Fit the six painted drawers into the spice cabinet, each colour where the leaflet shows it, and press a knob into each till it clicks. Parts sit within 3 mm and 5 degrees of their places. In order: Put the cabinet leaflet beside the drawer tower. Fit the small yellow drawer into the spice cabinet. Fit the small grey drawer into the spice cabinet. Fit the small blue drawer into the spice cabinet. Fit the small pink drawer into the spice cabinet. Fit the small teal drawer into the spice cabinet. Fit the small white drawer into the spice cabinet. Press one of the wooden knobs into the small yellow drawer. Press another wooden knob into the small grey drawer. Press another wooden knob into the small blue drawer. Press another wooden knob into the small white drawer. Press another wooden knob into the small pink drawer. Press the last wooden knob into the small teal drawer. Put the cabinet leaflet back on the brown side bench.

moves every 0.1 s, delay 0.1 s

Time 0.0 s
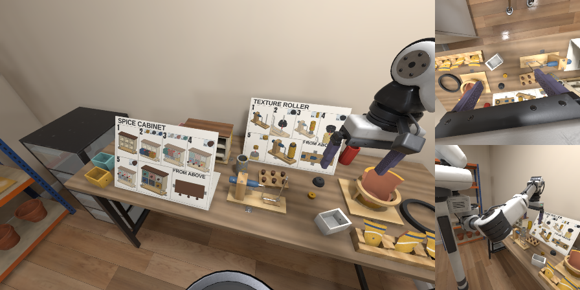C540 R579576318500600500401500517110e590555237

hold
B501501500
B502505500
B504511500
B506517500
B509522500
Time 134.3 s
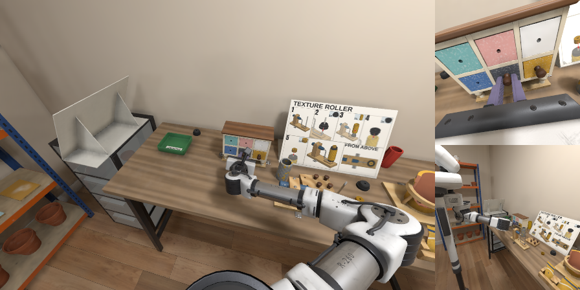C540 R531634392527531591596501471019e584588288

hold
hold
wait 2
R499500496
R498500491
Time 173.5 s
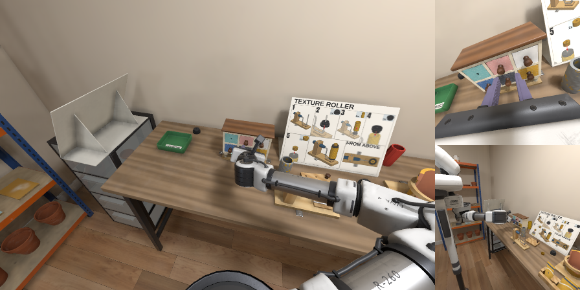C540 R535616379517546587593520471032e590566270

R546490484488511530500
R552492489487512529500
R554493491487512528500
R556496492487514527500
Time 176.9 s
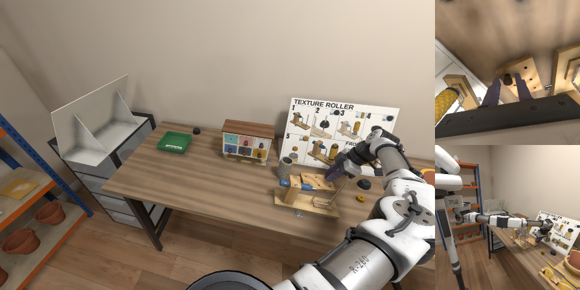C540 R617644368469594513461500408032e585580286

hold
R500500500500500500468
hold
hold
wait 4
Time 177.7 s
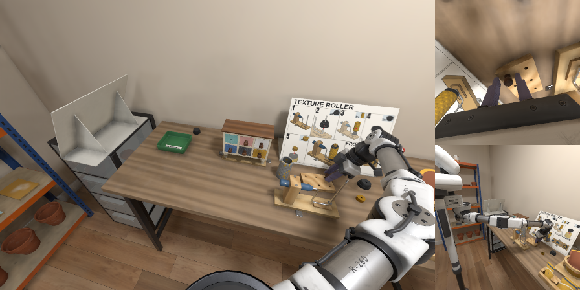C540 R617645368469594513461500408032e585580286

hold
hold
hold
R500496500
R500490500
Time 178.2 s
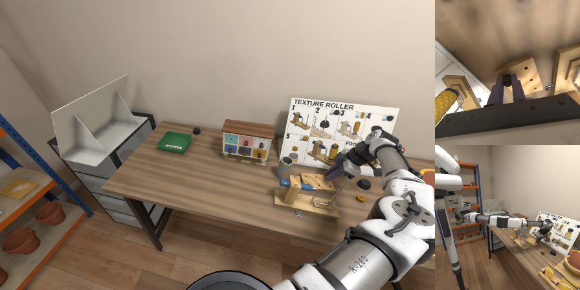C540 R617644368469594513461500408017e585580286

R500481500
R501474500e499484500
R501476501
R500486501
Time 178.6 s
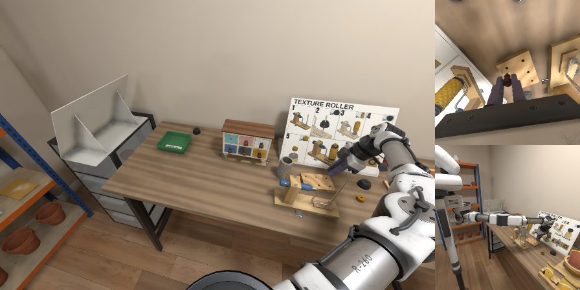C540 R617635368469594513461500408017e585574286

hold
hold
hold
R493499501502498499500
R484496503505496498500
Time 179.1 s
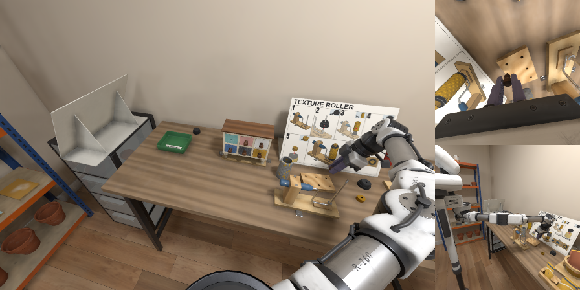C540 R617634368469594513461500408017e585574285

R470488505509492495500e512484468
R457481507512489493500e511478462
R448474507515486491500e509475460
R445469507516484489500e506476463
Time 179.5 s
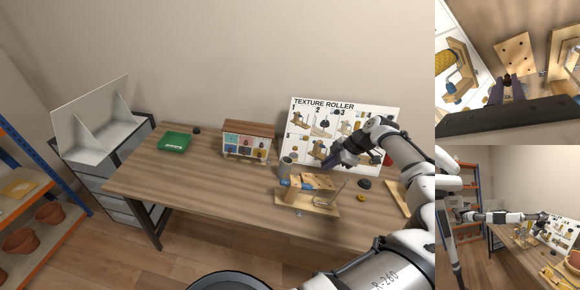C540 R603628370475594522474515405017e590565270

R445467506517482487500e502476467
R445466505518482486500e499476472
R445469505518482485500e497477476
R443472505518481483500e495476483
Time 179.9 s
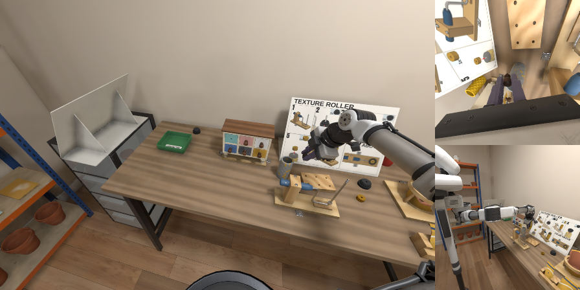C540 R583616372484591538499538408017e590557260

R443478506517481481500e498487489
R445483507517481479500e499495496
R444488508517481477500e501504505
R442493508517482475500e498501514
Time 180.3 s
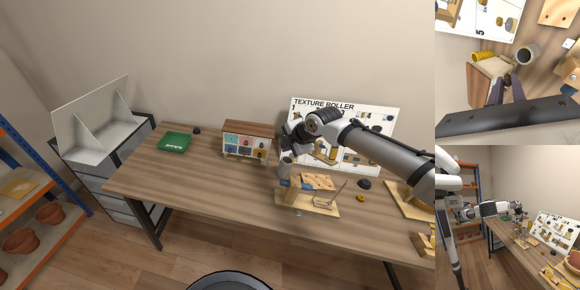C540 R558606375496581559540555427017e589551256

R443499508516483474500
R446504508515484473500
R449510509515485471500
R450515511515486470500
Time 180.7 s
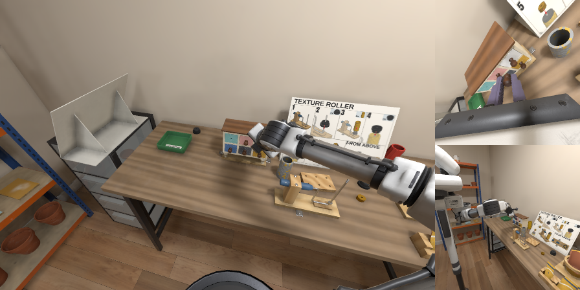C540 R534606378508565576574547452017e586550269

R453520514514488469500
R459522516513489470500
R470519519511491472500
R482514520509494476500
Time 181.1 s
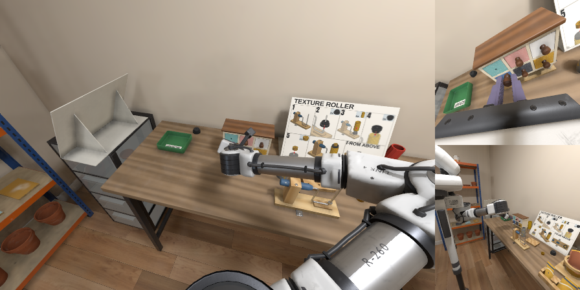C540 R518614383516546587594521472017e580554288

R493507519506497485500
R500502515503499494500
R503499509
R502499505
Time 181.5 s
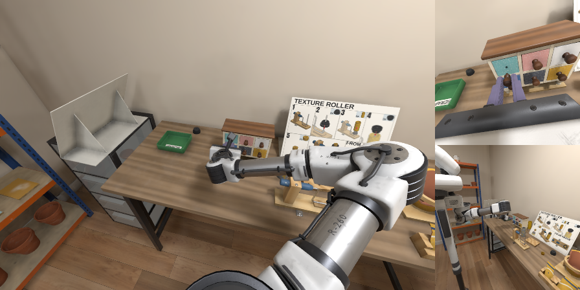C540 R513617390521534592598501478017e573557300

hold
hold
hold
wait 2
R501499502
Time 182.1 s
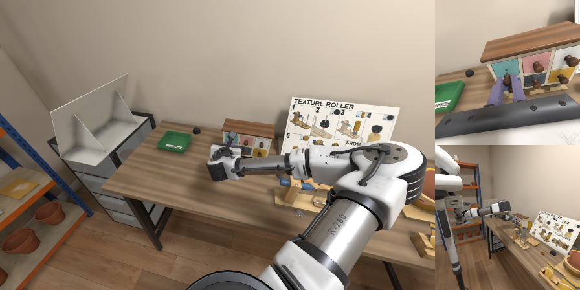C540 R514617392520533592598501478017e573557300

R501498505499499500500
R502499506
R502499505
R501500504
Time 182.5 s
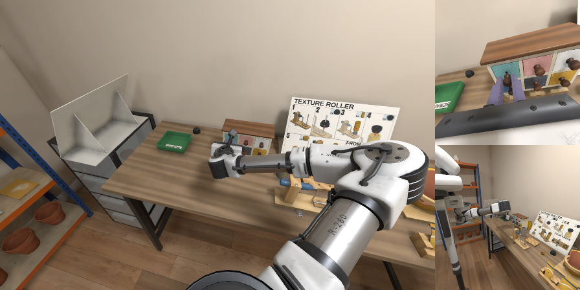C540 R514617394520534592598501479017e573557300

R500500503
R501500503
R501500503
hold
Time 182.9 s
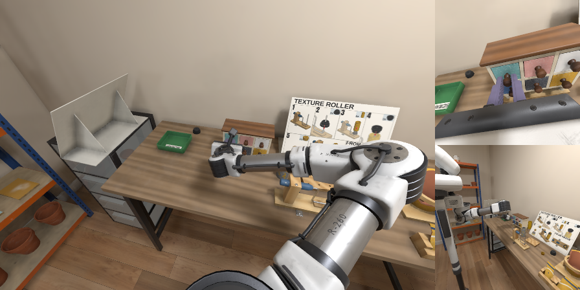C540 R514617395519534592598501479017e573557300

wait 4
R502500504
R502500506
R502500508
R502499509
R502499508
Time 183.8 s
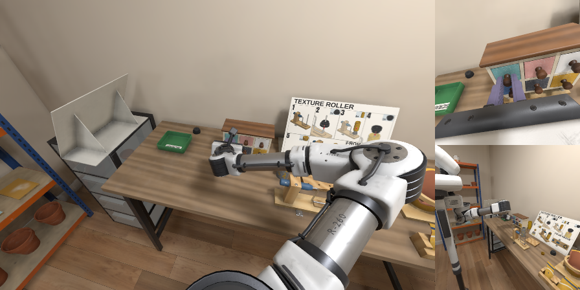C540 R515617396520535592598501479017e572557301

hold
R501499503
R501499501
R500499498
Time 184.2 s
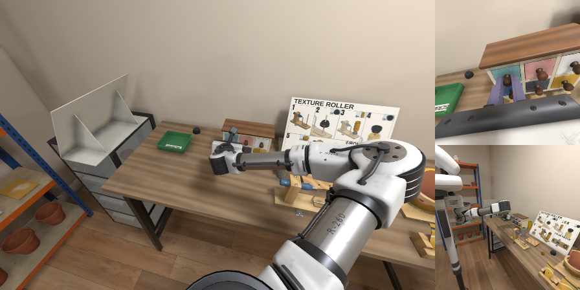C540 R515617396520535592598501479017e572557301

R499499496
hold
hold
R500500500
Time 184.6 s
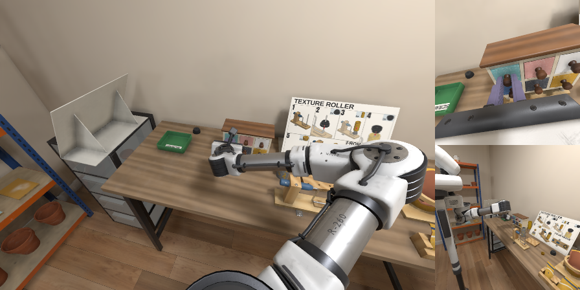C540 R514616395520534592598501479017e573557300

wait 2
R501500503
R502500506
hold
R500500502500500500515
hold
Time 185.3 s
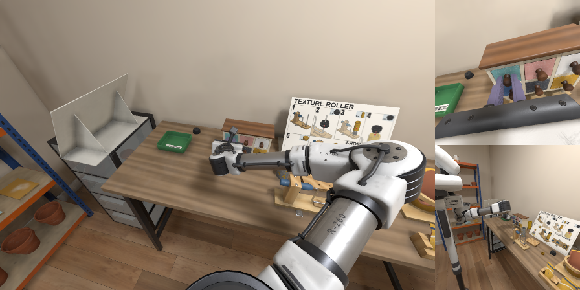C540 R515616396520535592598501479017e573557300

hold
hold
hold
hold
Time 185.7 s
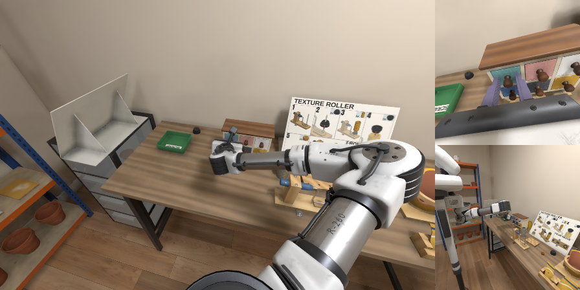C540 R515616397520535592598501479032e572557301

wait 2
R499500496
R498500490
R496499482
R494496477
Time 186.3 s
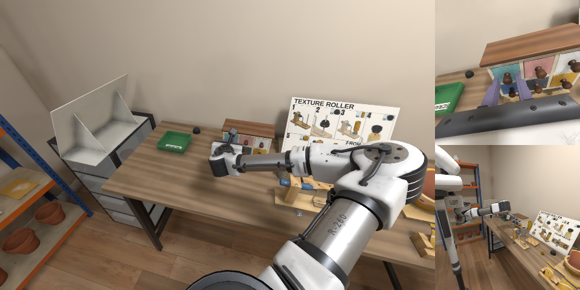C540 R514616393520535592598501479032e573557299

R494481482e501484495
R497466491e503483491
R500459501e506489488
R502464507e507500488
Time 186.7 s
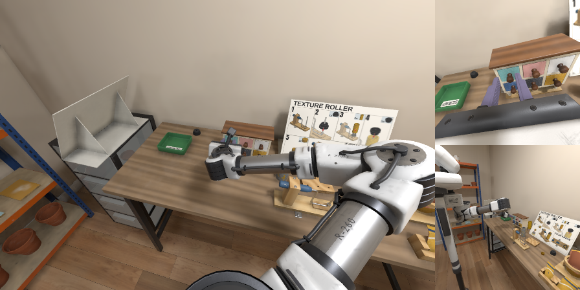C540 R512608388520534592598500479032e575554296

R503471508e506503491
R501482504e504505495
R501491500e502504498
R500497500
